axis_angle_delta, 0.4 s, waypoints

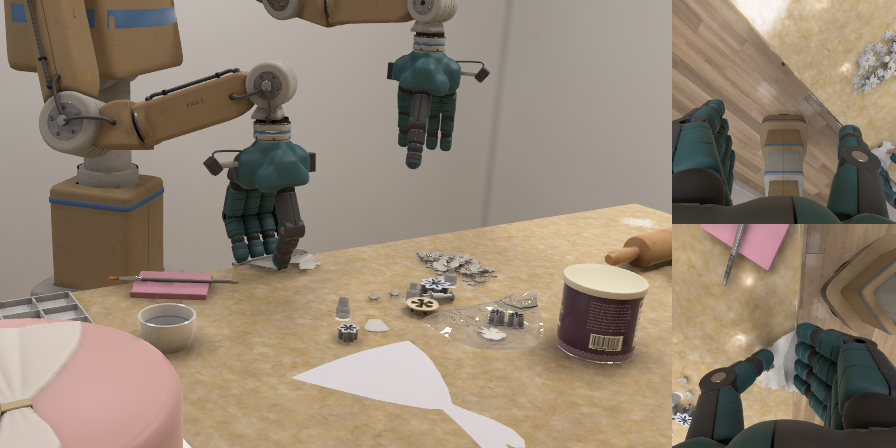R 471 -333 27, 5 -5 -100, -70 71 -7, 30, tips 0 -29 180, 43 27 184, 14 27 184, -14 27 184, -43 27 184. L 664 -9 155, 0 0 -100, 0 -100 0, 156, tips 0 97 180, 43 -93 183, 14 -93 183, -14 -93 183, -43 -93 183. Camera 815 -1515 456, -19 94 -30, 97 22 6

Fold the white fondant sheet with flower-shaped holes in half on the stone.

right position: -0.4 0.5 -0.1; rotation: -0.74 -0.67 -0.02 2.5; gripper: 1.9; thumb: 0.0 0.9 -0.2; index: 0.0 -0.4 -0.1; middle: 0.0 -0.4 -0.1; ring: 0.0 -0.4 -0.1; little: 0.0 -0.4 -0.1
left position: 0.0 0.0 0.0
